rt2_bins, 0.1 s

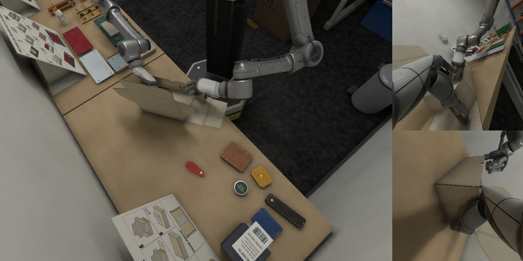R 616 -110 825, 75 7 -66, -15 99 -6, 31, tips 15 27 134, 25 75 135, 7 73 135, -11 74 131. L 505 89 862, 6 -57 -82, -25 79 -56, 73, tips 9 10 133, 16 -110 135, 7 -47 80, -11 -43 71. Base. Camera 968 371 1654, -34 -22 -91, -44 90 -5

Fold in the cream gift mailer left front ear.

0 128 128 128 128 128 128 177 128 128 128 128 128 128 128 128 128 128 128 128 131 126 129 129 129 125 76 128 128 128 128 128 128 128 128 128 128 128 128 128 128 128
